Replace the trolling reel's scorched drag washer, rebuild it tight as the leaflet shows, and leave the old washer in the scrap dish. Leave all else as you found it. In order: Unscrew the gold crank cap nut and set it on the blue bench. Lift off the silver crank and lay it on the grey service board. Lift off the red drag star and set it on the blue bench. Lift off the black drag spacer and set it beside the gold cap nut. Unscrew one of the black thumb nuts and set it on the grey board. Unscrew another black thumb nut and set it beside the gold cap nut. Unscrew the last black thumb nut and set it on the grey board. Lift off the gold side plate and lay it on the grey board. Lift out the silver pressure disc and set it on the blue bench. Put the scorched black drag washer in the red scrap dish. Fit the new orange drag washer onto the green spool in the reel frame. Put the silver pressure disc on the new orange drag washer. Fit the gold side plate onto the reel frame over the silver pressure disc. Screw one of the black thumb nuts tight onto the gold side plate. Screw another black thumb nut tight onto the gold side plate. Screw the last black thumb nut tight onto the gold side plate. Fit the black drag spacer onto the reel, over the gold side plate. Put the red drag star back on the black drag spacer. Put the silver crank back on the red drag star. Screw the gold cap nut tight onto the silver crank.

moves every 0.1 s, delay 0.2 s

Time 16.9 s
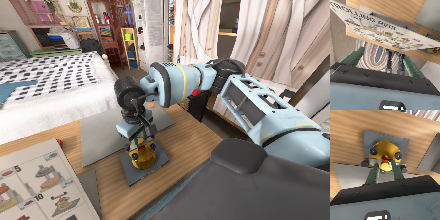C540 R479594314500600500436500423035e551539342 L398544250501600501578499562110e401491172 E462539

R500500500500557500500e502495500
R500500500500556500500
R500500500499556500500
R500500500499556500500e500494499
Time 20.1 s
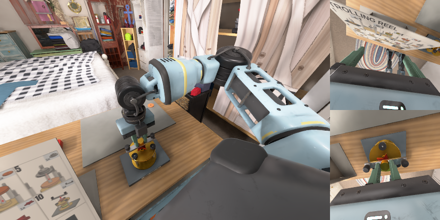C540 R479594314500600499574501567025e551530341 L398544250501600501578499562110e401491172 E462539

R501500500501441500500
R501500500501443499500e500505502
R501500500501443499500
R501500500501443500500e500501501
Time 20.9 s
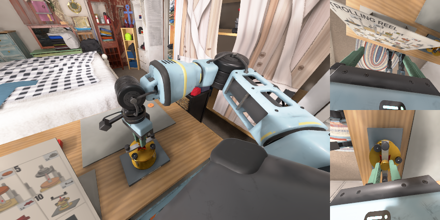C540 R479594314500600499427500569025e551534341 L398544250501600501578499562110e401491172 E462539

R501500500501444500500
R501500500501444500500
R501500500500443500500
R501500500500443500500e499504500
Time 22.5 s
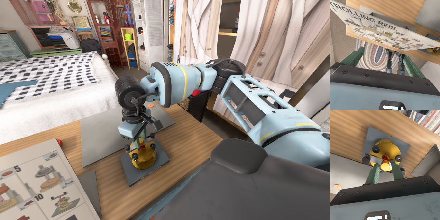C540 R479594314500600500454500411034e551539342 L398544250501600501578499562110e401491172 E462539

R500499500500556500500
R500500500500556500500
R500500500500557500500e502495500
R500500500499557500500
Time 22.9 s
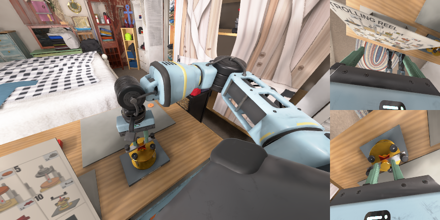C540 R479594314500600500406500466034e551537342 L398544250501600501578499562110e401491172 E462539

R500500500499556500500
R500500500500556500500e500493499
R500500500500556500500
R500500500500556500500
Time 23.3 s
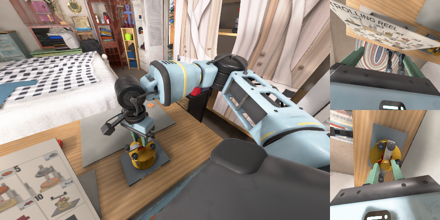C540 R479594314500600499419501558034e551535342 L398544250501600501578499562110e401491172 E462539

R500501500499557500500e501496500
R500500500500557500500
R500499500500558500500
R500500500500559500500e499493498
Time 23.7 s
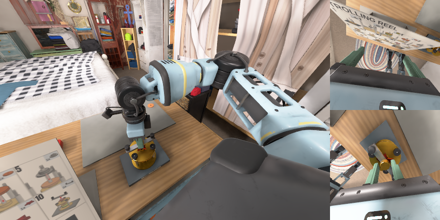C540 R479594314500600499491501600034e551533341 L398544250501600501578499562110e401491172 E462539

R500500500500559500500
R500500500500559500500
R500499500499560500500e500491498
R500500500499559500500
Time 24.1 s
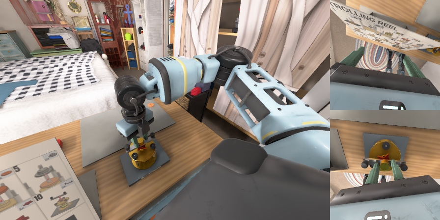C540 R479593314500600500571500570034e551530340 L398544250501600501578499562110e401491172 E462539

R499500500500559500500
R500501500500550500500
R500499500500527500500
R500500500500508500486
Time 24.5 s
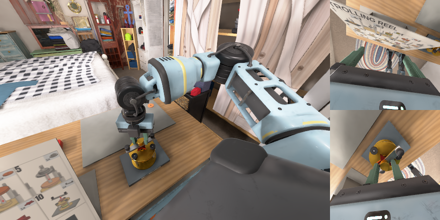C540 R479594314500600499599500489034e551528340 L398544250501600501578499562110e401491172 E462539

R500500500
hold
hold
R501500500500490500500
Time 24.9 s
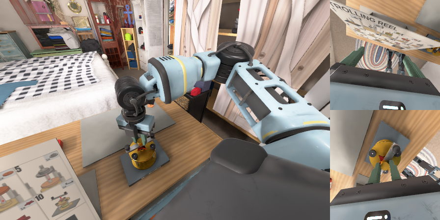C540 R479594314500600500597500475025e551527340 L398544250501600501578499562110e401491172 E462539

R501500500500467500492e500501500
R501500500500449500500
R501500500501442500500
R501500500501440500500
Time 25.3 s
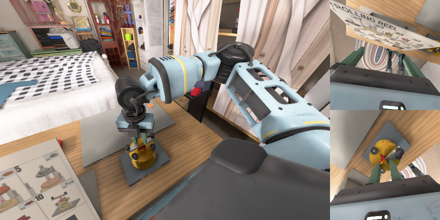C540 R479594314500600499600500507025e551527340 L398544250501600501578499562110e401491172 E462539

R501500500501440500500e500505501
R501500500500440500500
R501500500500440500500
R501500500501441500500e501504501
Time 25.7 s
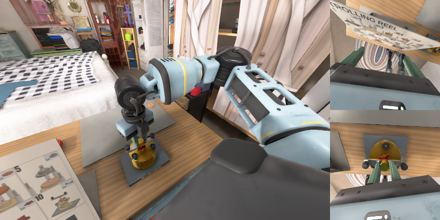C540 R479594314500600500557501582025e551530341 L398544250501600501578499562110e401491172 E462539

R501500500501441500500
R501500500501440500500
R501500500501441500500
R501500500501443500500e501503501
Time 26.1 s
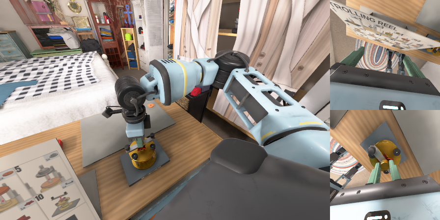C540 R479594314500600499471501596025e551533341 L398544250501600501578499562110e401491172 E462539

R501500500501444500500
R501500500501444500500
R501500500501443500500e499502500
R501500500501443500500
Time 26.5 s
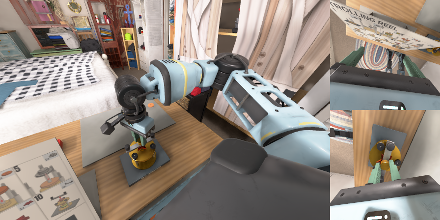C540 R479593314500600499409500541025e552535341 L398544250501600501578499562110e401491172 E462539

R501500500501443500500
R501500500501444500500
R501500500500444500500e500501500
R501500500500443500500
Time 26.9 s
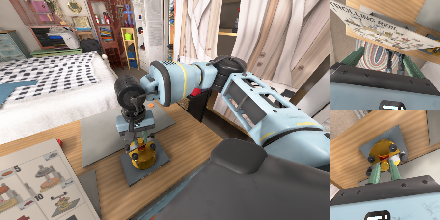C540 R479594314500600500409500458025e551537342 L398544250501600501578499562110e401491172 E462539

R501500500501443500500
R501500500501444500500
R501500500500460500500
R501500500500484499500
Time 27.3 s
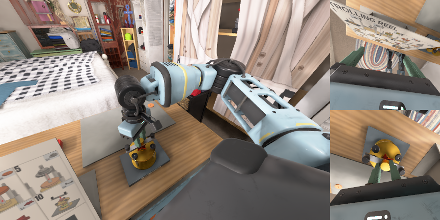C540 R479594314500600499473499404025e552539342 L398544250501600501578499562110e401491172 E462539

hold
R501500500500500500500
hold
R501500500500501500515
R501500500500517499509e498495499
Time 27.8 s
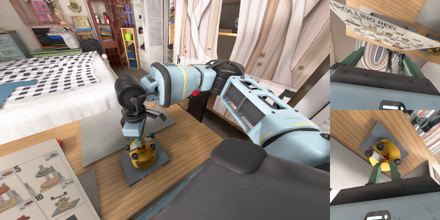C540 R479594314500600499498499400025e552540342 L398544250501600501578499562110e401491172 E462539

R500500500500540500500
R499500500500553500500
R500500500500556500500e499494499
R500500500499557500500
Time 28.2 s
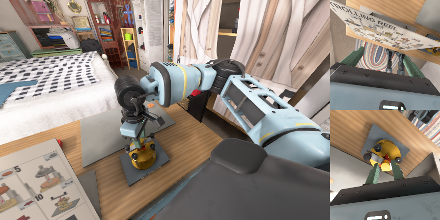C540 R479594314500600500469500405034e551539342 L398544250501600501578499562110e401491172 E462539

R500499500499557500500
R500500500499557500500e499496499
R499500500500556500500
R500500500500556500500
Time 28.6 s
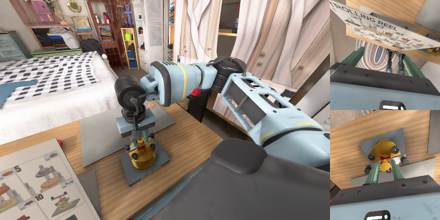C540 R479594314500600499413500451034e551537342 L398544250501600501578499562110e401491172 E462539

R500500500500557500500e502495500
R500500500500557500500
R500500500500556500500
R500500500499556500500e501494500
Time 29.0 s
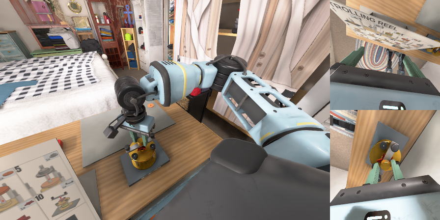C540 R479594314500600500410500544034e551535342 L398544250501600501578499562110e401491172 E462539

R500500500499558501500
R500500500500559500500
R500500500500559500500e501494499
R500500500500559500500
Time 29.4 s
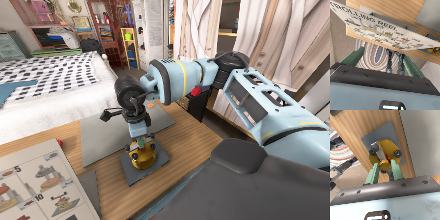C540 R479594314500600499475501597034e551533341 L398544250501600501578499562110e401491172 E462539

R500500500499559500500e500491498
R500499500499559500500
R500500500500559500500
R500500500500559500500
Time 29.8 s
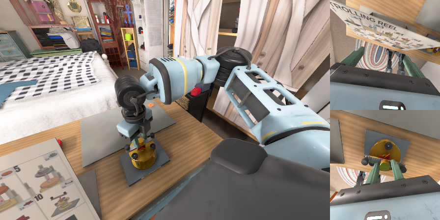C540 R479594314500600499560501580034e551530341 L398544250501600501578499562110e401491172 E462539

R500500500499560500500e500492498
R500500500499554500500
R500500500500532500500
R500500500500511500486
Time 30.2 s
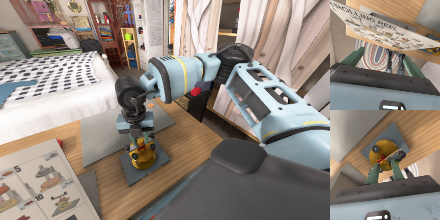C540 R479594314500600499600500503034e551528340 L398544250501600501578499562110e401491172 E462539

hold
hold
hold
R500500500500494500500
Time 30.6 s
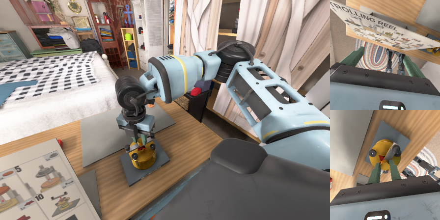C540 R479594314500600499597500474025e551527340 L398544250501600501578499562110e401491172 E462539

R500500500500472499492
R501499500501451499500
R501499500501442500500e500505501
R501499500500441500500
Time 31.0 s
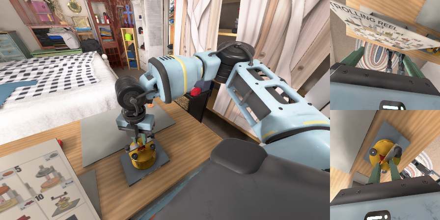C540 R479594314500600499599500483025e551528340 L398544250501600501578499562110e401491172 E462539

R501499500500441500500
R501499500501441500500e500505501
R501499500501441500500
R501499500501441500500
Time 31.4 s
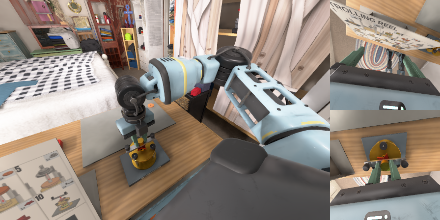C540 R479594314500600499569501572025e551531341 L398544250501600501578499562110e401491172 E462539

R501499500501442500500e499503500
R501498500501443500500
R501498500501443500500
R501498500501443500500e500502501
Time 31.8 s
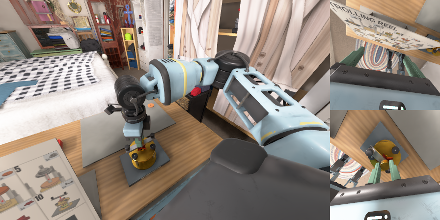C540 R479594314500600499488501599025e551533341 L398544250501600501578499562110e401491172 E462539

R501498500501443500500
R501498500501444500500
R501498500501444500500
R501498500501444500500e500501500
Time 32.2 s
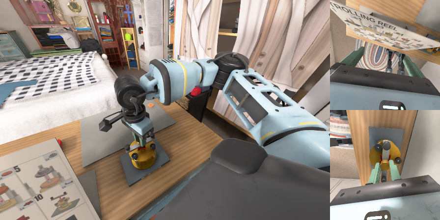C540 R479593314500600499423501564025e551534341 L398544250501600501578499562110e401491172 E462539

R501498500500444500500
R501498500500443500500
R501497500501443500500
R501497500501443500500e500500500
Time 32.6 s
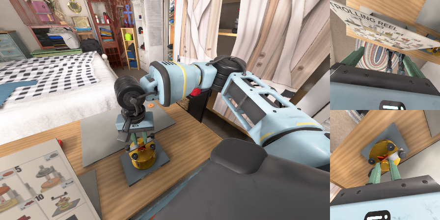C540 R479594314500600500401500484025e551537342 L398544250501600501578499562110e401491172 E462539

R500498500500444500500
R500500500500444500500
R500500500500454500500
R500500500500476500500
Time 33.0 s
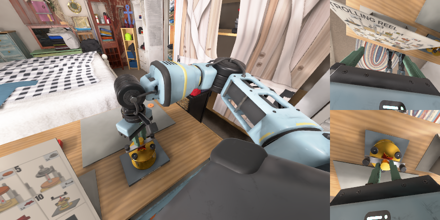C540 R479593314500600500447500415025e551538342 L398544250501600501578499562110e401491172 E462539

hold
hold
R501492500500504500500
R503485502500510500500
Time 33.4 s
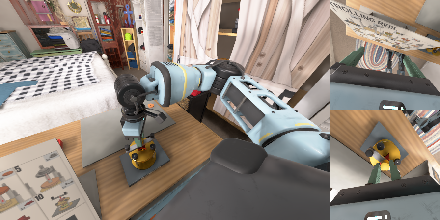C540 R479593314500600499498499400025e551540342 L398544250501600501578499562110e401491172 E462539

R514483508500522500500e518487500
R527486515500534500500
R538492521500540500500
R545497525499542499500
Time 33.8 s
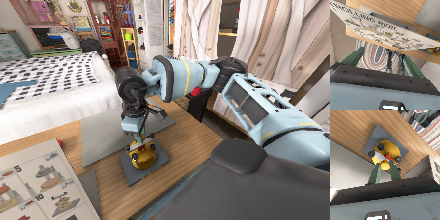C540 R482588316500600500480500402025e555537342 L398544250501600501578499562110e401491172 E462539

R547500526499543499500
R547500526500543500500e553504490
R547501526500543500500e551504486
R546504526500544500500e548507484
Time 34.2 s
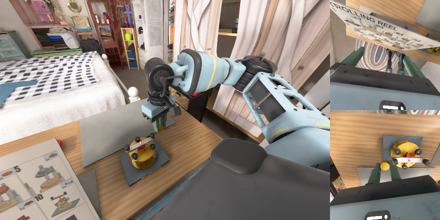C540 R500586326500600499426499433025e576537341 L398544250501600501578499562110e401491172 E462539

R544511524500547499500e543511483
R541519523499549499500e538512483
R531531518499548500500e528512485
R521542512500547500500
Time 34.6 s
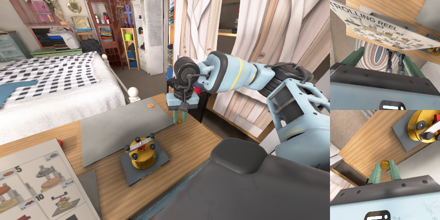C540 R520588337500600500400500495025e597541334 L398545250501600501578499562110e401491172 E462539

R515549508501545499500
R511550506500542500500
R508544505500535500500
R506537503501526500500
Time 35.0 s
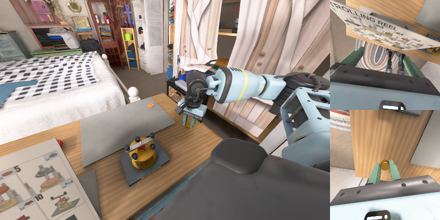C540 R531605343501600499421501562025e606546329 L398544250501600501578499562110e401491172 E462539

R503527501501515500500
R501518501500506501500
R500514500
R500512500500500500500
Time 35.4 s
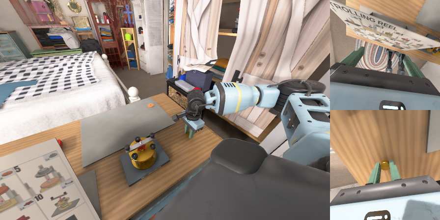C540 R534621344500600500452500588025e607550328 L398544250501600501578499562110e401491172 E462539

R500507500
hold
hold
R500501501
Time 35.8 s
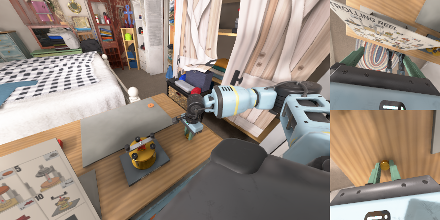C540 R534626345500600500453500588025e606551329 L398544250501600501578499562110e401491172 E462539

hold
hold
hold
R500500500
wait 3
R500500500500500500514
R500500500500500500513
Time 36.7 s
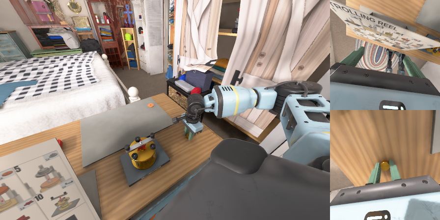C540 R534625345500600499453501588025e607551329 L398544250501600501578499562110e401491172 E462539

hold
hold
hold
R500496500
R500491500
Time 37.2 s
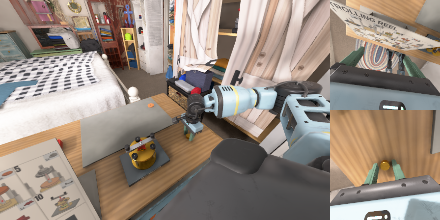C540 R534625345500600499453501588038e607551329 L398544250501600501578499562110e401491172 E462539

R498481498
R495469497
R493459496500499500500
R491453495500498500500
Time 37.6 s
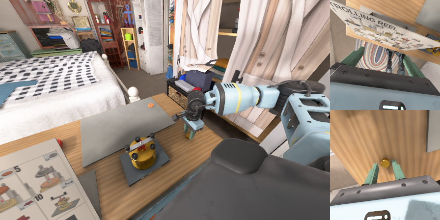C540 R533619344500600499453500588038e607550328 L398544250501600501578499562110e401491172 E462539

R490451494
R489451494500498500500
R480458490e482485511
R469469483499498499503e471483517
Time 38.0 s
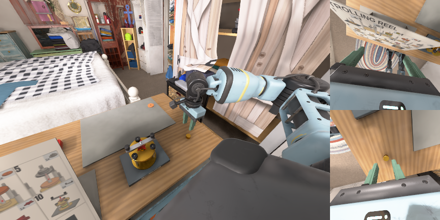C540 R529599342500600500451500587038e606547329 L398544250501600501578499562110e401491172 E462539

R460481478e462485519
R457492476500499500497
R455497475500498500500
R455500475
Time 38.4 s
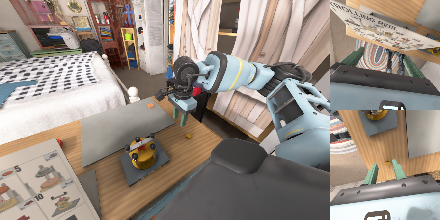C540 R515587334500600500449500586040e594540335 L398544250501600501578499562110e401491172 E462539

R455501475500499501500e451492510
R455501475500498501500e451491507
R459501477
R464501480499499500503
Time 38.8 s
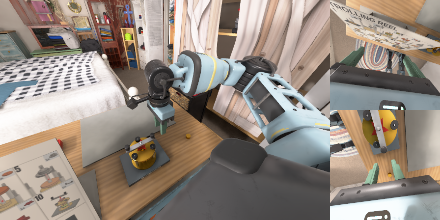C540 R495587323500600500447500585036e573537341 L398544250501600501578499562110e401491172 E462539

R472500485
R480500489500499501495
R489500494
R496500498
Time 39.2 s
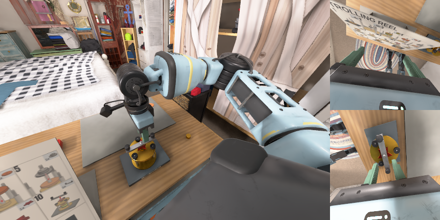C540 R481587315501600499446501584038e555535342 L398544250501600501578499562110e401491172 E462539

hold
hold
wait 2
R501506500
R501513500
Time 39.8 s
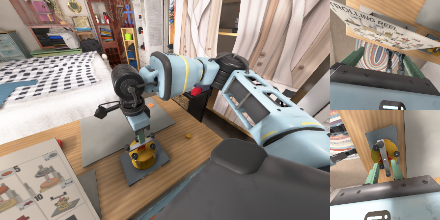C540 R479587314500600499445500584034e551535341 L398544250501600501578499562110e401491172 E462539

R500518500
R500519500
R500517500
R500512500e499503500
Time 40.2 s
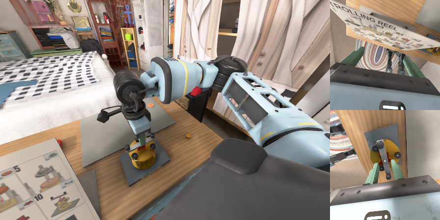C540 R479591314500600499445500584034e552537342 L398544250501600501578499562110e401491172 E462539

R500506500
hold
hold
R500500500500500500475
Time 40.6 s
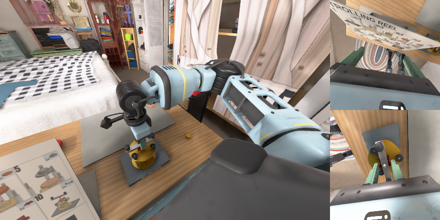C540 R479597314500600499445500584034e551539342 L398544250501600501578499562110e401491172 E462539

hold
hold
hold
hold
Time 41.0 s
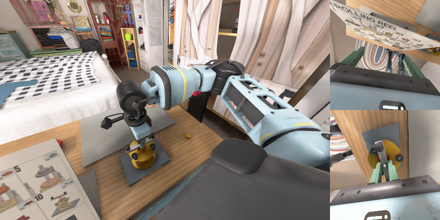C540 R479597314500600499445500584018e552540342 L398544250501600501578499562110e401491172 E462539

hold
R500492500
R500484501
R501479509
R503481519
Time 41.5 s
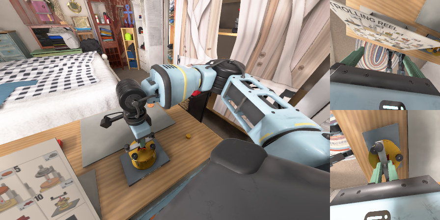C540 R479595314500600499445500584017e552539342 L398544250501600501578499562110e401491172 E462539

R506488535
R508496548
R509500554
R509500554e512499500
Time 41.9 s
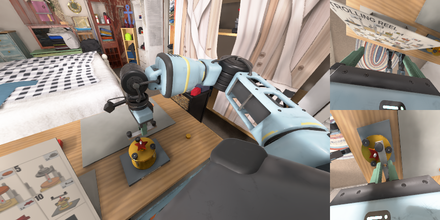C540 R481588325500600499445501583017e555537342 L398544250501600501578499562110e401491172 E462539

R509500554e507500500
R508500554e505502500
R509504554501501500500
R509510552
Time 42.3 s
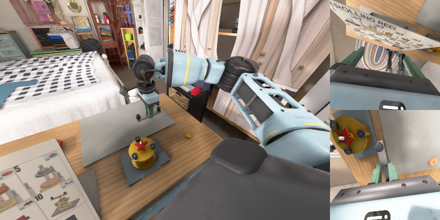C540 R484589346500600499445501583017e561538342 L398544250501600501578499562110e401491172 E462539

R507522546
R505533539
R504544527
R502549518
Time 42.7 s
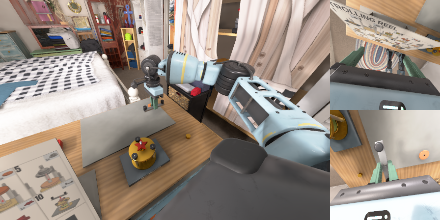C540 R488596370500600499446501584017e560541343 L398544250501600501578499562110e401491172 E462539

R501547511501499500500
R501539508
R500528505501500500500
R500519502
